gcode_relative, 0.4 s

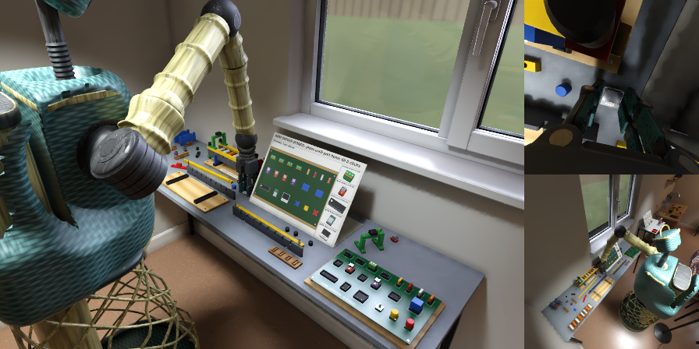R 652 41 756, 0 0 -100, 1 -100 0, 35. Base. Camera -218 -926 1515, 62 63 -47, 71 -71 -1

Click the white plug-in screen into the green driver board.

G91 G1 X0.3 Y0.0 Z-0.2 A-0.2 B0.0 C0.0 S0.3
